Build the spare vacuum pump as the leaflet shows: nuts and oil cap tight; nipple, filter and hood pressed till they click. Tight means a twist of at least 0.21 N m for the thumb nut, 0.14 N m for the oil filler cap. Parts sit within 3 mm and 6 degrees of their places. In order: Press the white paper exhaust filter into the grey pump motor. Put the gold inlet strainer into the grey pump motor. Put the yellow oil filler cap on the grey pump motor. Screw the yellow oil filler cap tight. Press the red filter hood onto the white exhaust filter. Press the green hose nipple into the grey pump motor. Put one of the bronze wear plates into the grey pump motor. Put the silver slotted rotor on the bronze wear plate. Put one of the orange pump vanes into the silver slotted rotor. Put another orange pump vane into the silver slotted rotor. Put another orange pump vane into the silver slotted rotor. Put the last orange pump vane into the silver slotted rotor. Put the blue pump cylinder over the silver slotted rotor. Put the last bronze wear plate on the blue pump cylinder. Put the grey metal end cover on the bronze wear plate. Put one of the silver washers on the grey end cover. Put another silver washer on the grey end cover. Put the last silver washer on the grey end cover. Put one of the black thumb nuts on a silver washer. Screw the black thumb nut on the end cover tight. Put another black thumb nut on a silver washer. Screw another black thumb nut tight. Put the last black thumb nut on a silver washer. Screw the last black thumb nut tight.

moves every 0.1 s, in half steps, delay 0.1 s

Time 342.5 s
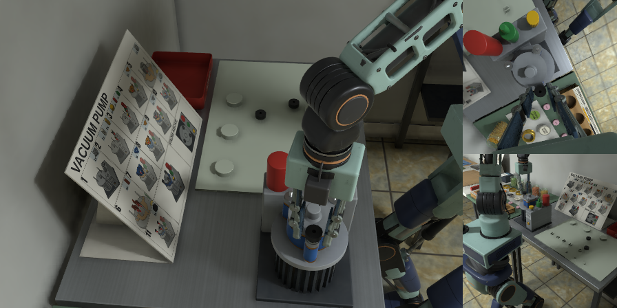C546 R528667361500600500598500479035e597555395

R502500501500410500500
R500500503500404500500
R500500500500400500500
R501500498500396500500
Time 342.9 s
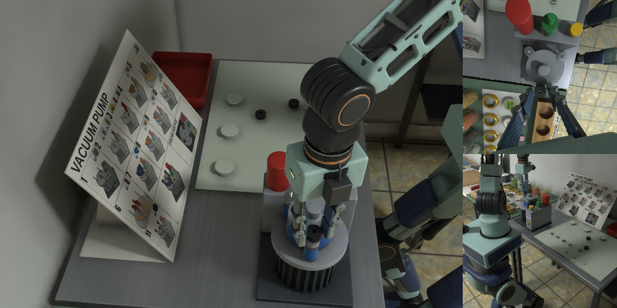C546 R528666361500600500592500539035e596555397

R501500498500394500500
R500500500500396500500
R500500500500396500500
R499500502500398500500
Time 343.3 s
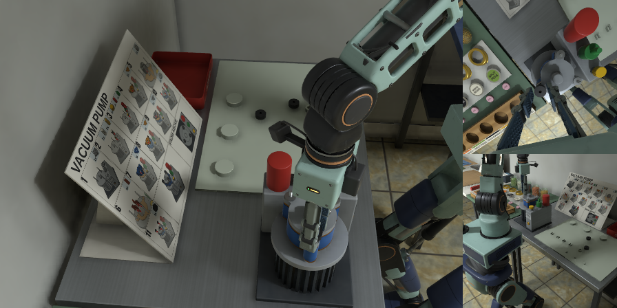C546 R528666360500600500527500596035e595555400

R499500502501398498500
R500500500501396498500
R500502500500398500500
R500502500498396499500
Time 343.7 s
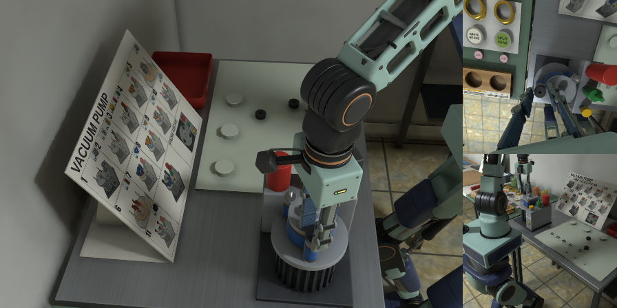C546 R528666360500600500460500592035e593555402

R500500500500398500500
R500500500500396500500
R500500500500398500500
R498500499500396500500
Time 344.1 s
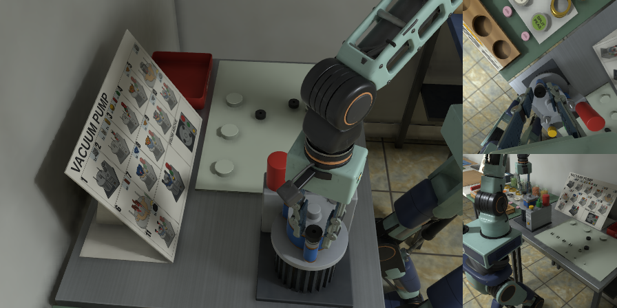C546 R528667360500600500404500527035e591555405

R500500500500398500500
R500500500500396500500
R500500500500396500500
R500500500500396500500
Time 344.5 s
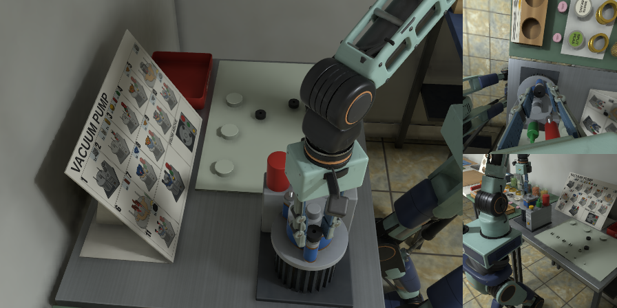C546 R528667360500600500408500460035e590555408

R500500500500398500500
R500500500500400500500
R500500500500408500500
R500500500500418500500
